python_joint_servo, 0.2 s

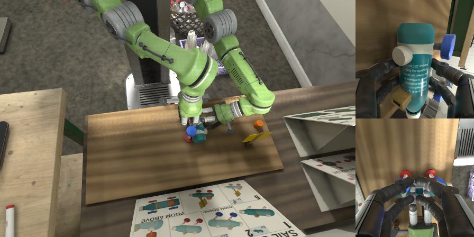R joints -32 28 47 34 126 140 -20, 548 95 168, 0 0 -100, -100 4 0, 1, tips 18 -9 147, 18 8 147, -18 9 147, -18 -9 147. L joints 19 11 48 22 98 -127 115, 538 151 63, -2 -83 -55, -2 -55 83, 46, tips 19 31 146, 18 -31 146, -18 -31 146, -18 31 146. Torso joints 665. Base. Camera 798 -10 740, -39 12 -91, 18 98 5
right.servo_j([-0.558, 0.485, 0.828, 0.592, 2.195, 2.452, -0.353])
right.gripper.move(0.001)
right.move_thumb(0.018, -0.009, 0.147)
right.move_index(0.018, 0.008, 0.147)
right.move_middle(-0.018, 0.009, 0.147)
right.move_ring(-0.018, -0.009, 0.147)
left.servo_j([0.338, 0.185, 0.845, 0.375, 1.702, -2.209, 2.005])
left.gripper.move(0.046)
left.move_thumb(0.019, 0.031, 0.146)
left.move_index(0.018, -0.031, 0.146)
left.move_middle(-0.018, -0.031, 0.146)
left.move_ring(-0.018, 0.031, 0.146)
torso.move(0.665)
base.move(0.000, 0.000, 0.000)

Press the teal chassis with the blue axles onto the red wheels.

right.servo_j([-0.533, 0.611, 0.645, 0.578, 2.289, 2.317, -0.291])
right.gripper.move(0.000)
right.move_thumb(0.018, -0.005, 0.146)
right.move_index(0.018, 0.003, 0.146)
right.move_middle(-0.018, 0.004, 0.146)
right.move_ring(-0.018, -0.004, 0.146)
left.servo_j([0.338, 0.186, 0.844, 0.375, 1.702, -2.209, 2.005])
left.gripper.move(0.031)
left.move_thumb(0.019, 0.009, 0.139)
left.move_index(0.018, 0.000, 0.135)
left.move_middle(-0.018, 0.000, 0.135)
left.move_ring(-0.018, 0.000, 0.134)
